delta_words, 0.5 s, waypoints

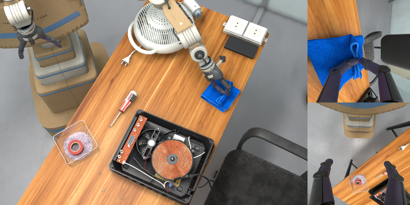R -487 1227 761, 0 100 0, 95 0 30, 126, tips 0 -74 146, 0 74 147. L 240 1452 674, 52 74 -42, 58 -67 -47, 0, tips 0 9 145, 0 -7 144. Camera 1488, -4 92 40, 100 4 0

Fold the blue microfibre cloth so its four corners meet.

R right 0 L up 12 near 2 tipaway 0t500483490i500523487
